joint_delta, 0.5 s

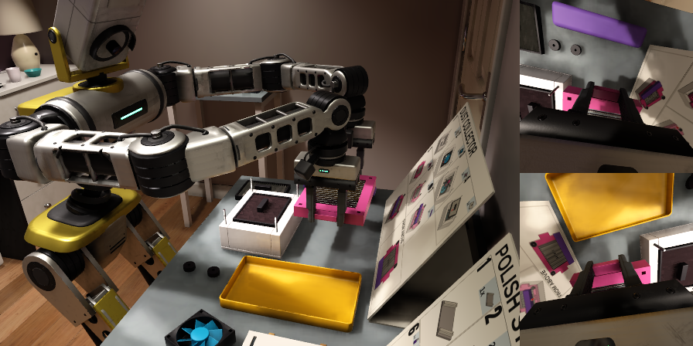R joints 92 7 -85 58 -91 96 -39, 542 -26 914, 0 0 -100, -100 -1 0, 43. L joints 91 30 -83 73 -91 97 134, 540 173 915, 0 -1 -100, 100 2 0, 43. Torso joints 330. Base. Camera 710 -734 1351, -35 83 -43, 93 36 -6

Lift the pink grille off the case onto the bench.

R442502473505469440502493 L440502477503462436501493 B500500500
